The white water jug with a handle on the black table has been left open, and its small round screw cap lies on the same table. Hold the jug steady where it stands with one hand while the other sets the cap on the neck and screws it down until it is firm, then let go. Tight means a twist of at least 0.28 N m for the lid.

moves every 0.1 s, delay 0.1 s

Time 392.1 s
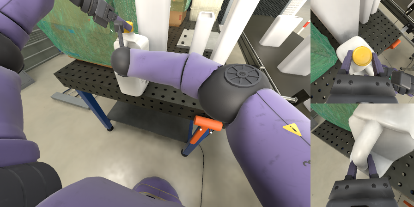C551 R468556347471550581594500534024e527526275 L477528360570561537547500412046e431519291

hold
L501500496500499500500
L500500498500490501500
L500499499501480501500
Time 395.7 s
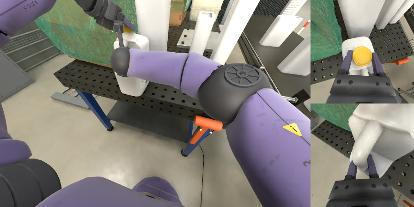C551 R468556347472551582594500533024e527526274 L476529360551561561576500436047e425517285

L501499497500522501500
L501499498500517500500
L501499498501510500500
hold
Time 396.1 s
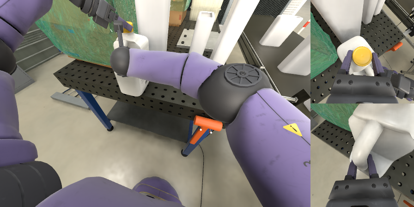C551 R468556347471551581594500533024e527526274 L476529360568561540551500414047e430519289

hold
L501499497500500500500
hold
hold
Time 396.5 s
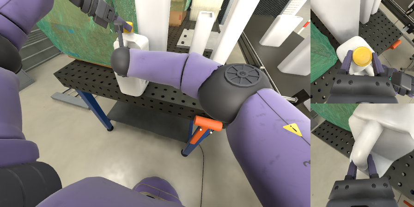C551 R468556347471550582594500533024e527526274 L477529360569561538548500412047e430519290

hold
L501499497500500500515
L501499497500500500512
hold
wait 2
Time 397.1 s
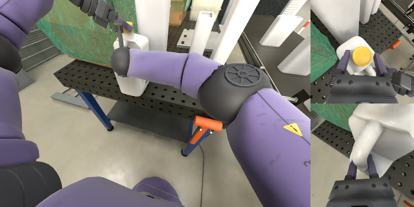C551 R468556347471550582594500533024e527526274 L477528360569561538548500412059e430519290

L500500498500492501500
L499500499500481501500
L498499499500472501500
L499499499500466500500
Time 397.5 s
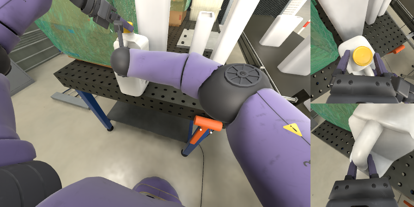C551 R468556347471550582594500533024e527526275 L476529360556562554569501428059e426518286

L500500498500462500500
L499500498500458500500
L498499499500456500500
L498498500501455500500
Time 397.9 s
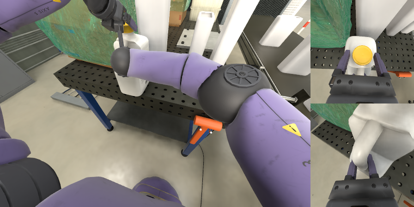C551 R468556347471550582594500533024e527526275 L475529361514562577598501481059e428512286

L498498499501456500500e540481515
L498498498500459500500
L499498497500464500500
L499500496500469500460
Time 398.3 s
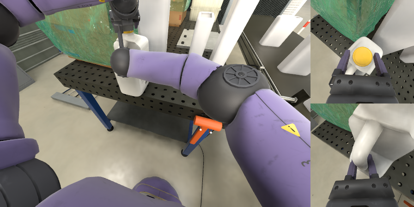C551 R468557347472550582594500533024e527526274 L474529361468561572591500541059e445505292

L499500496499479500460
L500500497499491500460
L500500497500498500460
R501499497 L500500497500500501490
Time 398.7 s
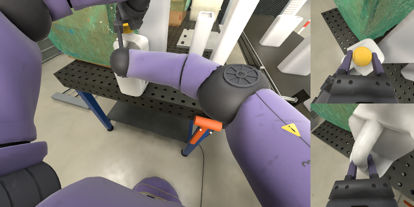C551 R468557347472550582594500533024e527526274 L474529360455562564582500558047e452505293

L501500497500504500490
L501500497500511500490
L501500497500517500500
L502500498500522500500
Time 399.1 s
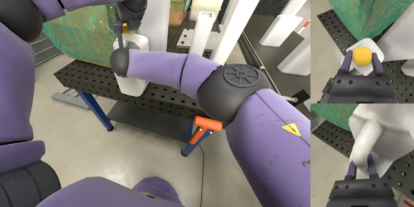C551 R468557347472550582594500533024e527526274 L474529360465562570589500545047e446505292

L502500498500525500500
L502500497500526500500
L502500497500525500500e476508492
L501500497500525500500
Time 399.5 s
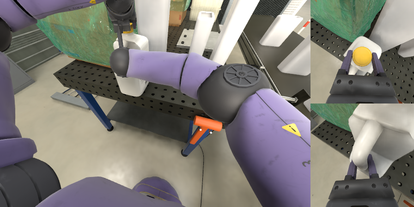C551 R468557347472550582594500533024e527526274 L475529361493561579600500509047e434508288

L501500497500526500500
L501501497499526500500
L501501497499525500500
L501501496500525501500
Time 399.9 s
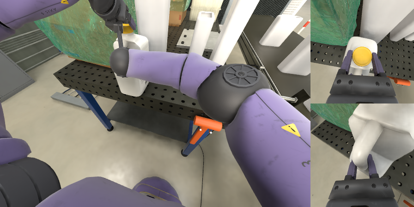C551 R468557347472550582594500533024e527526274 L475529361520562576597500474047e428512286

L501501496500525501500
L501501497499525500500
L500500497499523500500
L500500497500519500500
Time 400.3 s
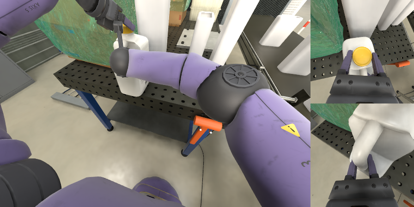C551 R468557347472550582594500533024e527526274 L476529361546562564581500441047e424516285

L500500497500515500500
L500500497500512501500
L500500497500511501500
L500500497500511500500
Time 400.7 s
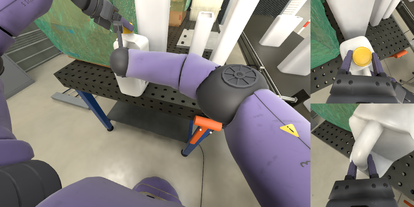C551 R468557347472550582594500533024e526526274 L476529360559562552566500425047e426518287

L499500497500511500500
L499500497500510500500
L500500497501508500500
hold
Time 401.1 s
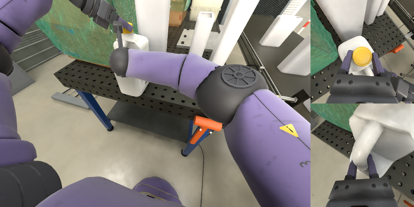C551 R468557347472550582594500533024e526526274 L476529360565561545557500418047e428519288

L499500498500503501500
hold
hold
R501499498500500500500 L501499498500500500500
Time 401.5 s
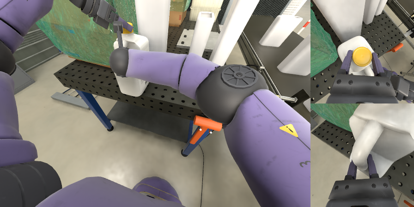C551 R468557347472550582594500533024e526527275 L476529360565562544556500417046e428519289

hold
hold
hold
hold
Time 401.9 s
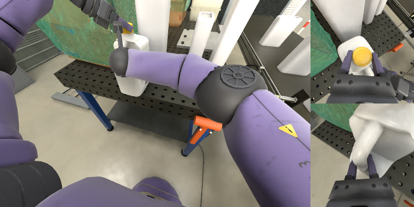C551 R468557347472550582595500532024e526527275 L476529360565562544556500417046e428519289

R501499498500500500500
hold
hold
hold
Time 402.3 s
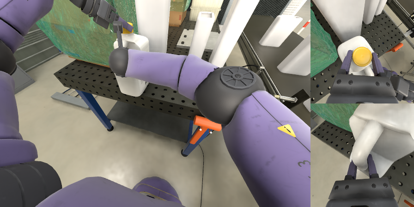C551 R468557347472550582595500532024e526527275 L476529360565562544556500417046e429519289

R502499498500500500522 L501499498500500500518
hold
hold
hold
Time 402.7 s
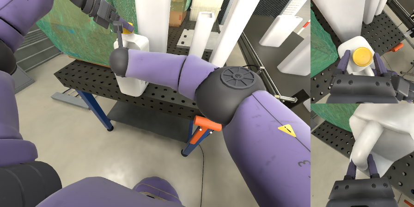C551 R468557347472550582595500532041e526527274 L477529360565562543556500417064e429519289

hold
R501499496
R502499495 L500498496
R504497493500499500500 L497495495501501500500
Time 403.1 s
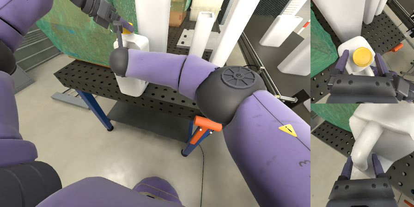C551 R468556347472550582595500532046e527527274 L476529360565562543556500417064e428519289

R506493488 L493490493
R508489481 L488483489
R509486476 L483477485
R509484474 L480477484
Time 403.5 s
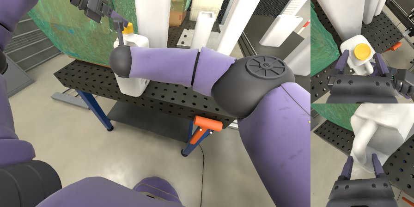C551 R471552340472550582594500533046e534522275 L471522356566561543555500416064e426517286

R509485475 L480480484
R508488478 L483484486
R506490483 L487488488
R504493489500500500500 L491492491
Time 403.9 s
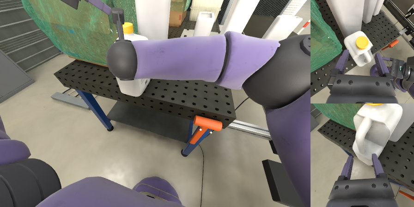C551 R474547331472550582594500533046e541517274 L463515351566561544555500416064e423515283

R502496493 L495495494
R501498496
hold
R501499498
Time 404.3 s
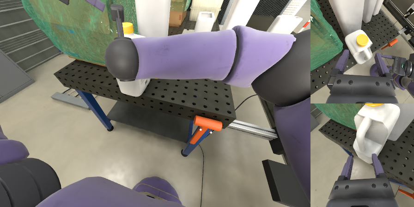C551 R474546330471550582594500533046e541516274 L461513350566561543555500416064e422515283

hold
hold
hold
hold
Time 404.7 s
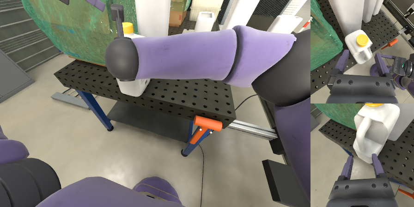C551 R474546330472550582594500533046e541516274 L461514350566562543555500416064e422515283

hold
hold
hold
hold
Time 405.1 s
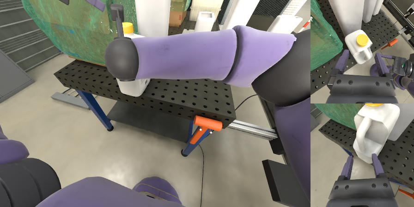C551 R474546330472550582594500533046e541516274 L461514350566562543555500416064e422515283

done
